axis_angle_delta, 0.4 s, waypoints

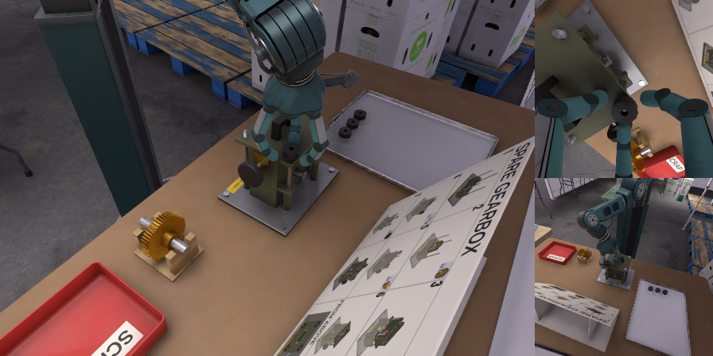R 255 -431 164, 0 0 -100, -40 -91 0, 45, tips 0 -31 153, 27 16 152, -26 15 152. Base. Camera 120 -893 571, 14 69 -70, 98 -19 1

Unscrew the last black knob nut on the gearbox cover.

position: 0.0 -0.1 -0.1; rotation: -0.01 0.01 -1.00 21.3; gripper: 4.6; thumb: 0.0 0.0 0.0; index: 0.0 0.0 0.0; middle: -0.1 0.1 0.0
base: 0.0 0.0 0.0
